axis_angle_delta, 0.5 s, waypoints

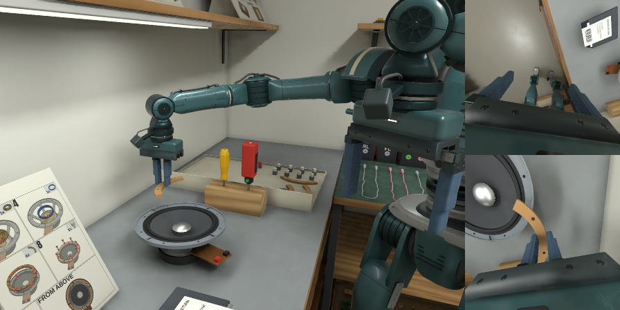R 488 -536 146, 0 0 -100, 59 -81 0, 17. L 457 120 335, 0 0 -100, 0 -100 0, 110. Base. Camera 852 353 524, -53 -79 -30, -83 55 2

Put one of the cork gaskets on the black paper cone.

right position: 8.2 8.2 -0.1; rotation: -0.02 -0.02 1.00 16.0; gripper: 1.2
left position: 0.0 0.0 0.0
base: 0.0 0.0 0.0
